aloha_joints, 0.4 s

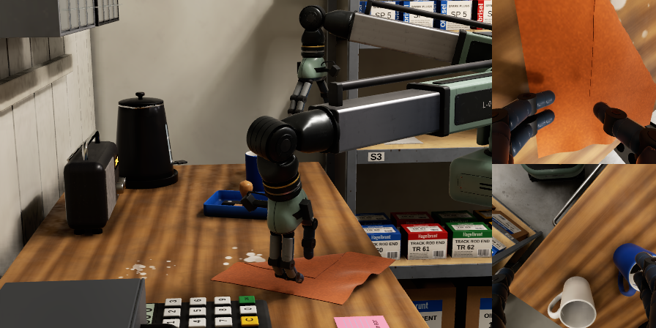R joints -27 102 234 0 -102 -63, 618 126 1063, 0 0 -100, 0 100 0, 126, tips 0 -75 146, 12 74 147, -12 74 147. L joints 77 88 219 8 -108 23, 204 706 924, 6 -36 -93, 15 -92 37, 41, tips 0 30 146, 12 -28 146, -12 -29 147. Torso joints 663. Camera -524 1639 1365, 66 -72 -22, -74 -67 -1
[1.350, 1.538, 0.219, 0.144, -1.887, 0.400, 0.32, 0.000, 0.030, 0.146, 0.012, -0.028, 0.146, -0.012, -0.029, 0.147, -0.479, 1.779, 0.234, -0.001, -1.779, -1.092, 1.00, 0.000, -0.075, 0.146, 0.012, 0.074, 0.147, -0.012, 0.074, 0.147, 0.663]

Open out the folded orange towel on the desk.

[1.361, 1.532, 0.218, 0.158, -1.883, 0.440, 0.32, 0.000, 0.030, 0.146, 0.012, -0.028, 0.146, -0.012, -0.029, 0.147, -0.479, 1.779, 0.234, -0.001, -1.779, -1.092, 1.00, 0.000, -0.075, 0.146, 0.012, 0.074, 0.147, -0.012, 0.074, 0.147, 0.663]
